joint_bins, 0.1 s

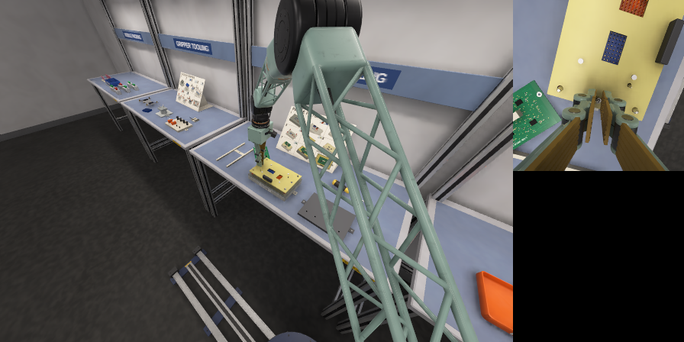R joints -38 51 80 0 50 135, 757 561 947, 0 -1 -100, -99 12 0, 9. Torso joints 155. Camera 55 246 1590, 66 32 -68, 43 -90 0

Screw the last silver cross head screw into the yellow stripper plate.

128 128 128 128 128 159 0 128
